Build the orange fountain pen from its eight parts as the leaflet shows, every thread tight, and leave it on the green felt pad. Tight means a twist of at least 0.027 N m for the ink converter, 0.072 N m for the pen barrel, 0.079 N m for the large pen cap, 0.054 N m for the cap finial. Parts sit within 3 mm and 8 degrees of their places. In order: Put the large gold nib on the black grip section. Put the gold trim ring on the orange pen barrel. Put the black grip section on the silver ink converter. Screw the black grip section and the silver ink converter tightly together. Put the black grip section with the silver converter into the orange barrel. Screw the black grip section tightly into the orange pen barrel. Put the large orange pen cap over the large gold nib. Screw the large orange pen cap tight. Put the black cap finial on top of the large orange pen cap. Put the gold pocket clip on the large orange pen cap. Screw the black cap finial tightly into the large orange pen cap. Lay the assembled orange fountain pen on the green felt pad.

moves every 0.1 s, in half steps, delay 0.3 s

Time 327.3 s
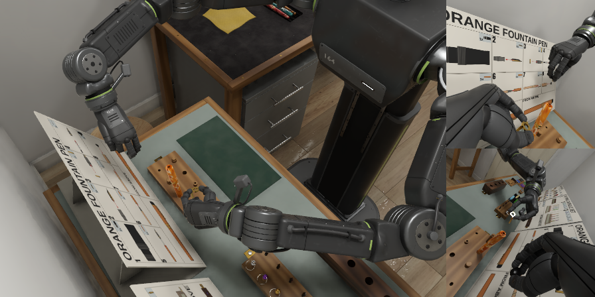C554 R446679381500600500558500419009t512529604i519551605m505550604r492536547l482535543e474632458 L482686359479548585595488530006t512475604i514450605m505463559r491466553l482467548e589672330

L462468531535498506500
L467476530527498506500
L470482529519500504500
L470488529
L471494532
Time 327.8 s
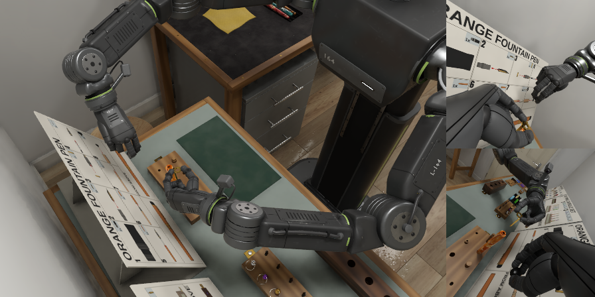C554 R446679381500600500558500419009t512529604i519551605m505550604r492536547l482535543e474632458 L473677365477522595595485527006t512475604i514449605m505463559r491466553l482467548e580676336

L472498533
L476502530
L484502521
hold
Lt500499500i500503499
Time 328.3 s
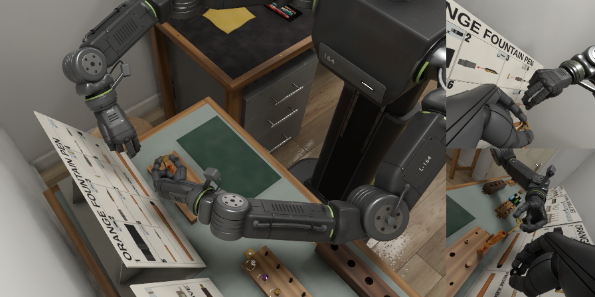C554 R446679381500600500558500419009t512529604i519551605m505550604r492536547l482535543e474632458 L466676371477516596595484526006t512475604i514449605m505463559r491466553l482467548e574676341

Rt500509496m500495498
hold
hold
L504506500503498502500
L508516498510498503500e504514505
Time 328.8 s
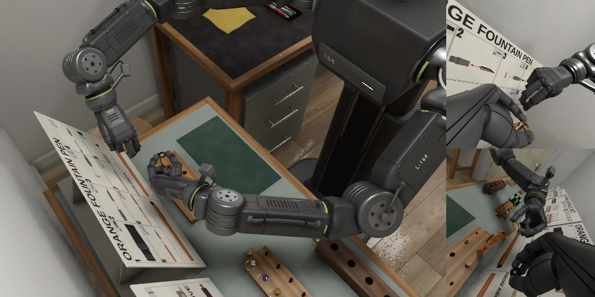C554 R446679381500600500558500419009t512529604i519551605m505550604r492536547l482535543e474632458 L464676373477516596595484526006t512476604i513450605m505463559r491466553l482467548e572676343

L510524499512498502500
L512526500512498502500
L511528501
L509530500504500500500
L509528500
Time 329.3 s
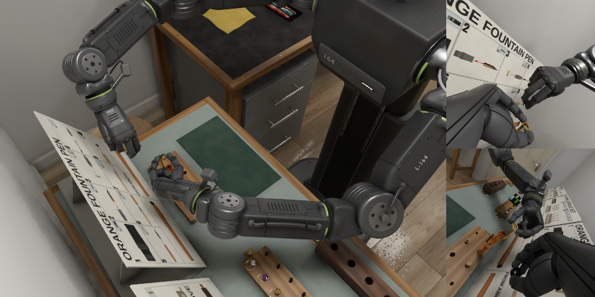C554 R446679381500600500558500419009t512530603i519551605m505550604r492536547l482535543e474632458 L465679373476512596595484526007t512476604i513450605m505463559r491466553l482467548e573678344

L509524500
L509520500
L507516499
L507510499
L504506500
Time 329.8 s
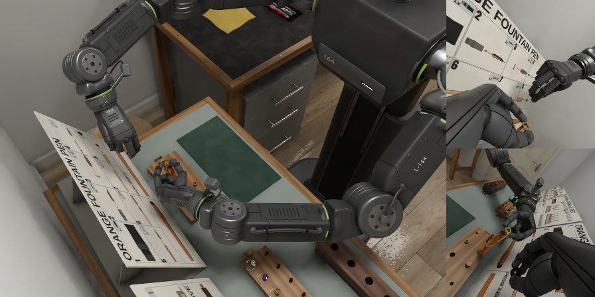C554 R446679381500600500558500419009t512530603i519551605m505550604r492536547l482535543e474632458 L466684373475509597595483526007t512476604i513450605m505463559r491466553l482467548e574681345

hold
hold
hold
Lt499497500
L502502501
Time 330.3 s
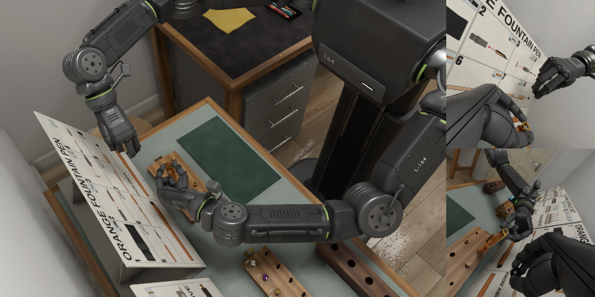C554 R446679381500600500558500419009t512530603i519551605m505550604r492536547l482535543e474632458 L467686372476509597595483526007t512476604i513450605m505463559r491466553l482467548e574682346

L502504501
hold
L504502500
hold
L504500500
Rt500508498i499495498
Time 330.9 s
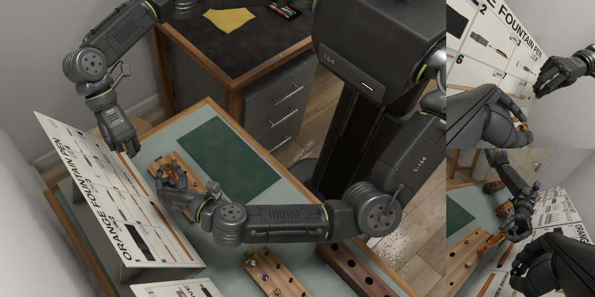C554 R446679381500600500558500419009t512530603i519551605m505550604r492536547l482535543e474632458 L466687372476509597595483526006t511476605i513450605m505463559r491466553l482467548e574682346

hold
hold
hold
hold
L503500502t501497499
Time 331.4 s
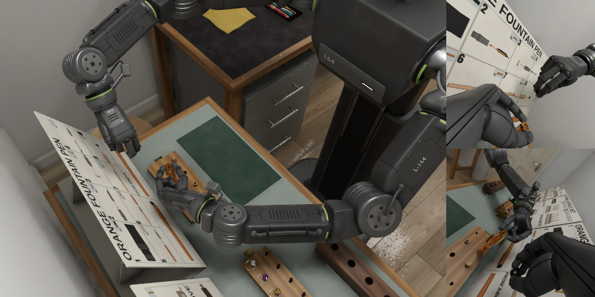C554 R446679381500600500558500419009t512529604i519550605m505550604r492536547l482535543e474632458 L467687372475509597595483526006t511476605i513450605m505463559r491466553l482467548e574683346

hold
hold
hold
hold
L502500501
hold
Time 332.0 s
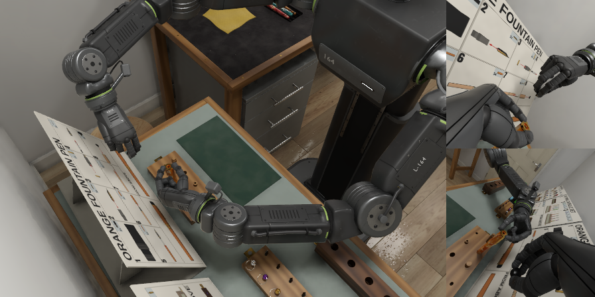C554 R446679381500600500558500419009t512529604i519550605m505550604r492536547l482535543e474632458 L467687373475509597595483526006t511475604i513450605m505463559r491466553l482467548e574683347

L502502501
hold
L504500500
hold
hold
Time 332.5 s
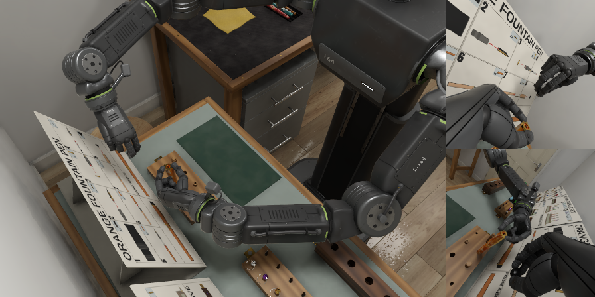C554 R446679381500600500558500419009t512529604i519550605m505550604r492536547l482535543e474632458 L466688373476509597595483526006t512475604i513450605m505463559r491466553l482467548e574683347

hold
Lt500498500i500501500
Lt500499500
Lt500501500i500499500
Lt500502500i500499500
Lt500502500i500498500
Lt500503500i500497500
Li500495500m500500501r500500501
Lr500500502l500500501
Rt501510497i500496499 Li499496500m500500502
Lt501500500l500500501
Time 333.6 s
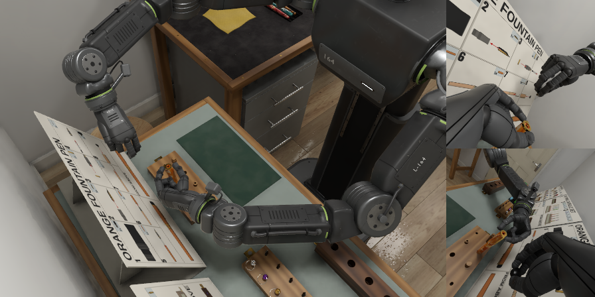C554 R446679381500600500558500419009t512529604i519550605m505550604r492536547l482535543e474632458 L467688373475509597595483526010t512478604i513447605m505463559r491466553l482467548e574683347

Lr500500501l500500501
Lm500500501l500500501
hold
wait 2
L502492501
L502488501t500498500i500502500
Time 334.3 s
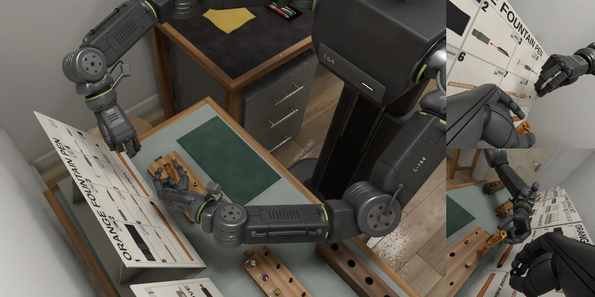C554 R446679381500600500558500419008t512529604i520550605m505550604r492536547l482535543e474632458 L467688373475509597595483526013t513479604i513443605m506463562r492466555l482467550e574683347

L503482502t500496500
L503482502t500498500i500501500
Lt500497500i500502500
L503492502t500501500i500501500
hold
Lt500498500i500502500
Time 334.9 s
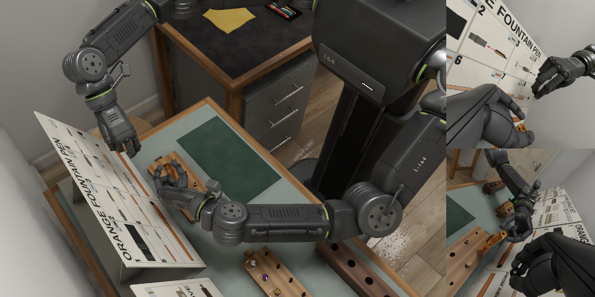C554 R446679381500600500558500419008t512529604i520550605m505550604r492536547l482535543e474632458 L467686373475509597595483526010t513476604i513444605m506463562r492466555l482467550e574682346

Lt500495500i500504500
L504496500
Lt500499500i500501500
Lt500497499i500503499m500500499r500500499l500500499
L503498499t500499500i500501500m499500500r500500501l500500501
Lt500497499i500502499r501500500l501500500
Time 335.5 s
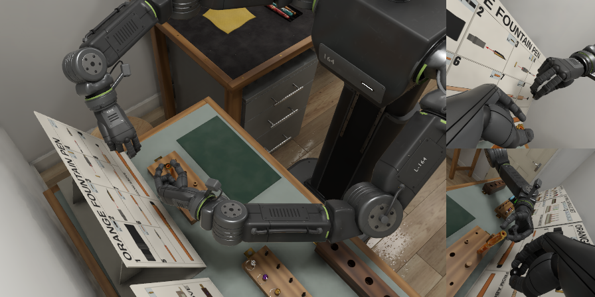C554 R446679381500600500558500419008t512529604i520550605m505550604r492536547l482535543e474632458 L467685373475509597595483526005t513473605i513448605m506463562r492466555l482467550e574682346

Li500501500m500500499r500500499l500500499
Lm500500498r500500498
Ll500500498
Lm500500498r500500498
Ll500499499
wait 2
Rt502509497i498495498 Lt500502501i500500501m500500503r500500503l500501503
Li500499500
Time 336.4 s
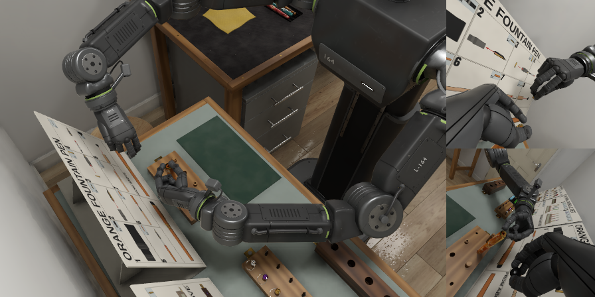C554 R446679381500600500558500419008t512529604i520550605m505550604r492536547l482535543e474632458 L467685373475509597595483526000t513469603i513451605m505463559r492466552l482467547e574682346

Lt500499500i500501499m500500501r500500501l500500501
Lt500499500i500501500m500500501r500500501l500500501
Lt500498500i500502500m500501500r500500499l500500499
Lt500499500i500502500m500500499
Li500501500m500500501r500500501l501500500
Lt500499500i500501500m500500501r500500501
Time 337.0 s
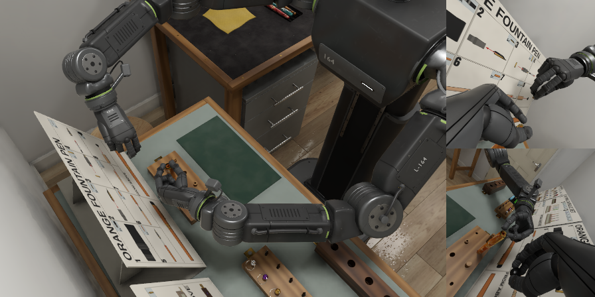C554 R446679381500600500558500419009t513529604i519550605m505550604r492536547l482535543e474632458 L467685373475509597595483526000t513470604i513451605m505463562r492466555l482467550e574682346

Lm500500499r500500499l500500499
Lm500500501r500500501l500500501
Lt500499500i500501500m500500499r500500499l500500499
Lm500500501r500500501l500500501
Lt500499500i500501500m500500499r500500499l500500499
Rt500509497 Lt500501500i500499500m500500501r500500501l500500501
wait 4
L503500502
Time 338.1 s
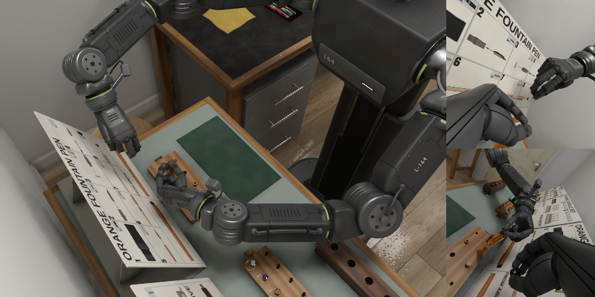C554 R446679381500600500558500419009t513529604i519550605m505550604r492536547l482535543e474632458 L467685373475509597595483526000t513468604i514453605m505463562r492466555l482467550e574682346

L503504502
L503508502
L504510500
L504510500
L504510500
L504510500t499498500i500501500m500500498r500500499l500500499
L504510500r500500498l500500498
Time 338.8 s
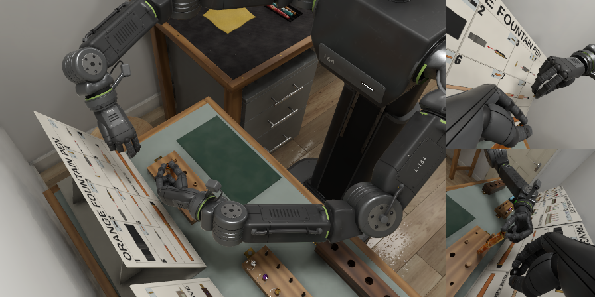C554 R446679381500600500558500419009t513529604i519550605m505550604r492536547l482535543e474632458 L467686373476509597595483526000t513469604i514453605m505463563r492466556l482467550e574682346

Rt499509497i500495499 L502498501m500500497
Lt499498499i499500500r500500498
Ll500499499
hold
Lt499499500
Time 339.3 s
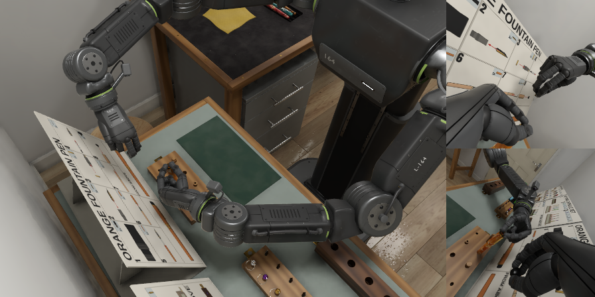C554 R446679381500600500558500419009t512529604i519550605m505550604r492536547l482535543e474632458 L467687373475509597595484526000t514468604i514455605m505463561r492466554l482467549e574683347

hold
L504498500
L504488498
L501476494
L505472482493500505500i500501500
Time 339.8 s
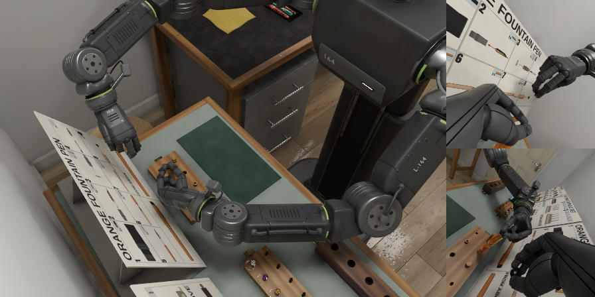C554 R446679381500600500558500419008t512529604i520550605m505550604r492536547l482535543e474632458 L467687373475509597595483526000t514467604i514455605m505463559r492466553l482466548e574683347

L511476469483500509500t499502501i499498501m500500502r500500502l500500501
L504498500500500500500i500498501
Ll500500501
Rt501509497 Lm500500502r500500501l500501502
Lm500500501
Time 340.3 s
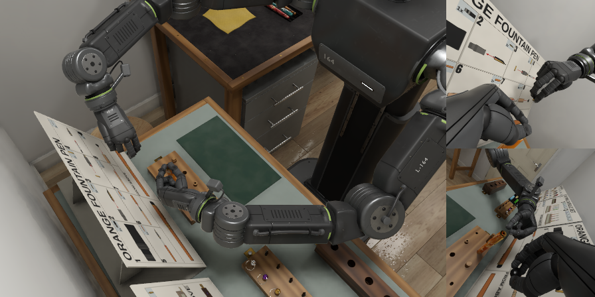C554 R446679381500600500558500419008t512529604i520550605m505550604r492536547l482535543e474632458 L467684370475513596596487526000t513468604i514454605m505463560r492466554l482466548e575681345

hold
hold
L503490499
L501478498
L504472489494500503500
L508474474487500506500
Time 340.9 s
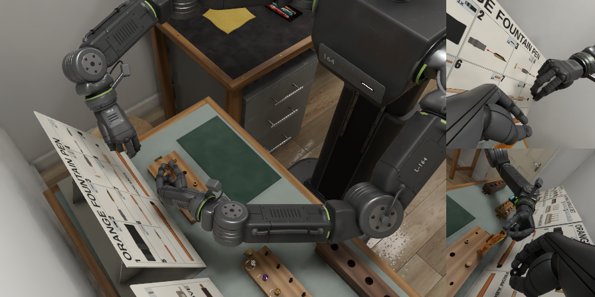C554 R446679381500600500558500419008t512529604i520550605m505550604r492536547l482535543e474632458 L467685372475509596595484526000t512469605i514453606m505463562r492466555l482467550e575682346

L517482462471500514500
L526488458458500522500
L532494468442500529500
Rt502509497 L535498483433500533500
L536502497427500535500e542494466
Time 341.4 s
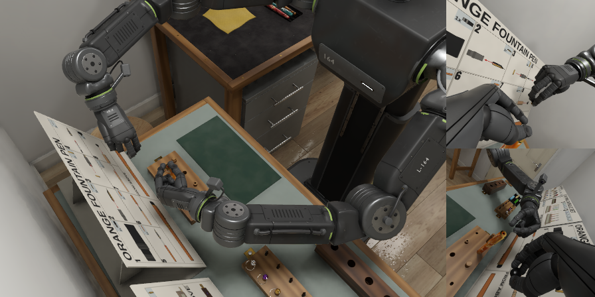C554 R446679381500600500558500419008t512529604i520550605m505550604r492536547l482535543e474632458 L467681369475514596596488527000t512469605i514453606m505463562r492466555l482467550e575680343

L537504507425500535500
L539506513425502535500
L540508514424502537500
Ri498494498 L539508516424502537500
L538510517424502537500
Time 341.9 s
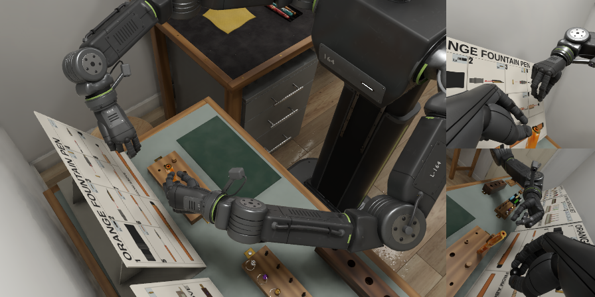C554 R446679381500600500558500419008t513529604i520550605m505550604r492536547l482535543e474632458 L473682365468548582595520526000t512469605i514453606m505463562r492466555l482467550e583679337

L535510520426502536500
L533510523426500536500
L527512525425502535500
L524514527425502535500
L519514527424506533500
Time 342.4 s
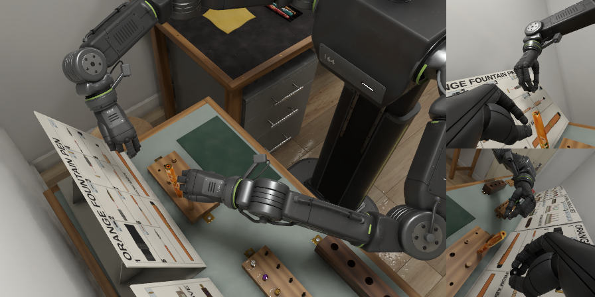C554 R446679381500600500558500419009t513529604i519550605m505550604r492536547l482535543e474632458 L479685366453573550586551506000t512469605i514453606m505463562r492466555l482467550e592679332

L516514525423508530500
L511514525422512527500
L507514527421512526500
L505516528421512526500
L500516528421512526500
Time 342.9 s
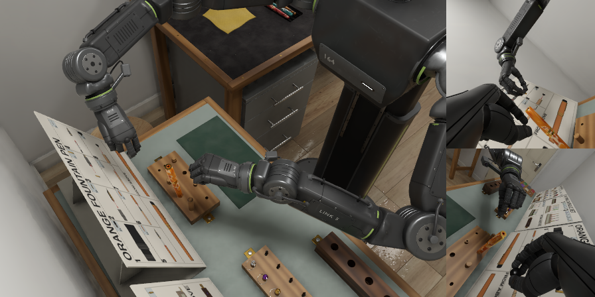C554 R446679381500600500558500419009t513529604i519550605m505550604r492536547l482535543e474632458 L483688370436576512572564474000t512469605i514453606m505463562r492466555l482467550e597684335

R515496497501500498500 L499518530422512524500
R534492489500500496500 L497518530420512523500
R561486477500500491500 L497520530420512523500
R587480469501500487500 L498520529421512526500
R598482466502500485500 L498520529422512524500
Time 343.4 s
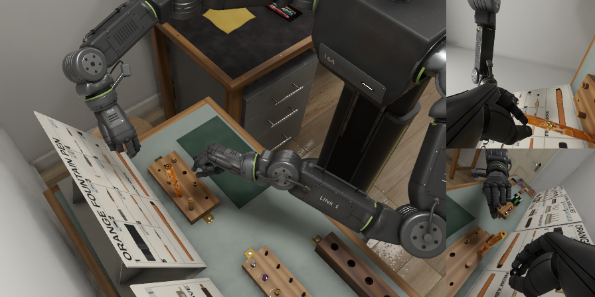C554 R446679381500600500558500419009t513529604i519550605m505550604r492536547l482535543e474632458 L483691374424561480558552437000t512469605i514453606m505463562r492466555l482467550e597686337

R593490470502500485500e500494496 L497518526424512524500
R572506479t500509497 L496516523433510521500
R546522487 L497514517446510518500
R525528493 L498510512464506511500
R513520498
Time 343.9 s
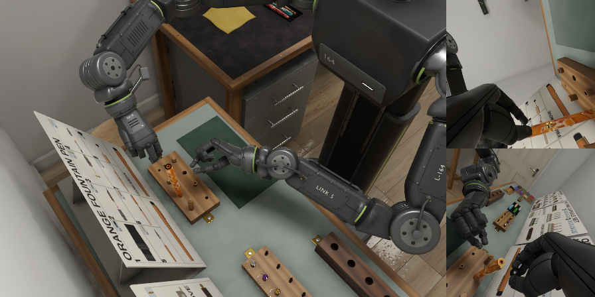C554 R460677376507600501558497419009t513529604i519550605m505550604r492536547l482535543e474631459 L482694378413532461546519413000t512469605i514453606m505463562r492466555l482467550e595689339

hold
hold
hold
hold
R501502503499500495500
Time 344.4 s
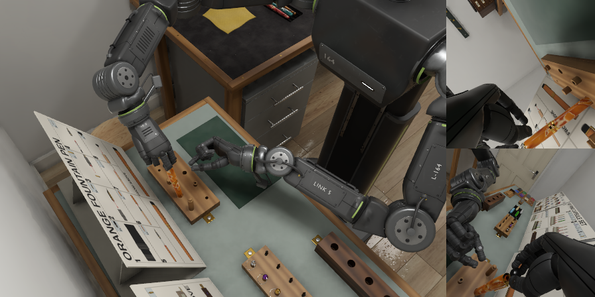C554 R466681374510599502558495419009t512529604i519550605m505550604r492536547l482535543e474632459 L481695381410515459541500409000t512469605i514453606m505463562r492466555l482467550e594689341

R500504504494500490500
R500508504494502487500
R500510504494502490500
hold
hold
R502500501
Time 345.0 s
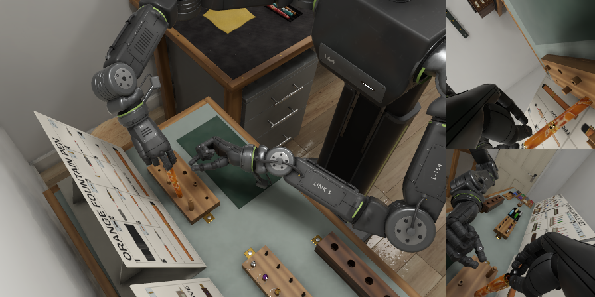C554 R466681374514599500557491419009t512529604i519550605m505550604r492536547l482535543e473634460 L481695381410515459541500409000t512469605i514453606m505463562r492466555l482467550e594689341

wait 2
R503500502
R504504500
R504508500
R504510500
R503512502
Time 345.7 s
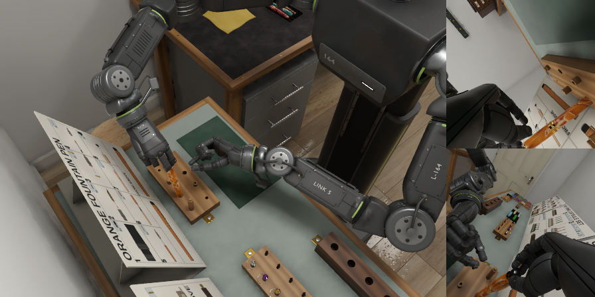C554 R466683375517599498557489418009t512529604i519550605m505550604r492536547l482535543e473636460 L481695381410515459541500409000t512469605i514453606m505463562r492466555l482467550e594689341

hold
hold
R502498501
hold
R503498499
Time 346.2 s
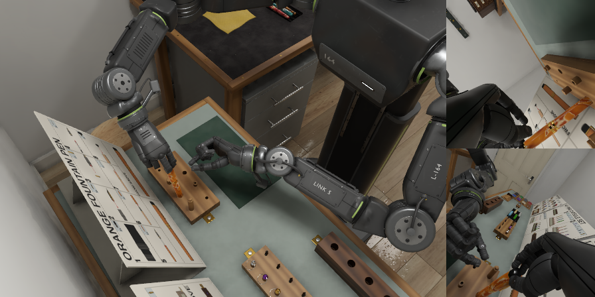C554 R466684375517599498557489418008t512529604i519550605m505550604r492536547l482535543e473637460 L481695381410515459541500409000t512469605i514453606m505463562r492466555l482467550e594689341

hold
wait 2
L507522499
L508544498
L506566494
L499574490
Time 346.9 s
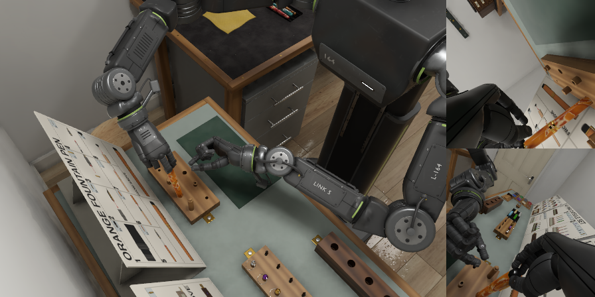C554 R466684374517599498557489418009t512529604i519550605m505550604r492536547l482535543e473637460 L481695381410515459541500409000t512469605i514453606m505463562r492466555l482467550e594689341

L485564487
L477548484
L479526488
hold
L497504498
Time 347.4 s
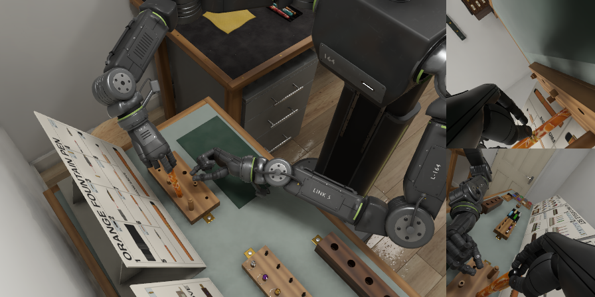C554 R466684374517599498557489418009t512529604i519550605m505550604r492536547l482535543e473637460 L480706379410514459541500409000t512469605i514453606m505463562r492466555l482467550e597695346

L500500500
hold
hold
Rt500504499i500497499m500498499 L493500496
Rt500499500i500499500m500499500 L485500494
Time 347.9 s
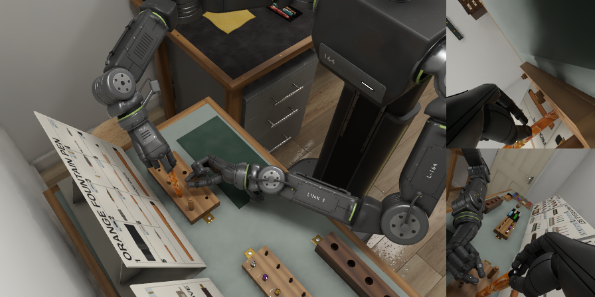C554 R466684374517599498557489418009t512529604i519550605m505550604r492536547l482535543e473637460 L477710378410514459541500409000t512469605i514453606m505463562r492466555l482467550e596696348

Ri500501500m500501500 L480502491
Rt500499500i500502500m500502500 L480502491
R503500499502498504500t500499500i500503500m500503500 L483502493
R503498495508498507500t500498500i500503500m500503500 L488500493
R503498490510498510500t500494500i500506500m500506500r500499503l500499502 L493500496
R504496489512500511500l501498503 L496500495
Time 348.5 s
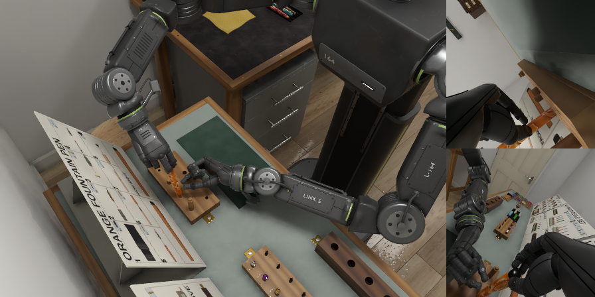C554 R466684374517599498557489418012t512527604i520551605m505551604r492536547l482535543e473637460 L475710377410514459541500409000t512469605i514453606m505463562r492466555l482467550e593695348

Ri500504500m500504501r500498506l500498505
Rr500500503l500499503
Rr500500503
Rr500500502l500500501
Rl500500501
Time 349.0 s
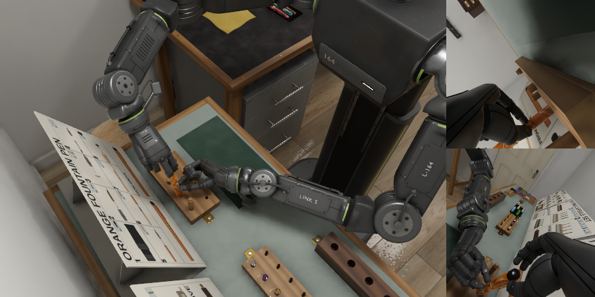C554 R466684373511599504558497418024t512521604i520558605m505558605r492535550l482533546e474635457 L473711376410514459541500409000t512469605i514452606m505463562r492466555l482467550e591695348

Rr500499502l501500502 Li499501499
hold
Rt501499501 L498500499
L497500498
hold
Lt500500499
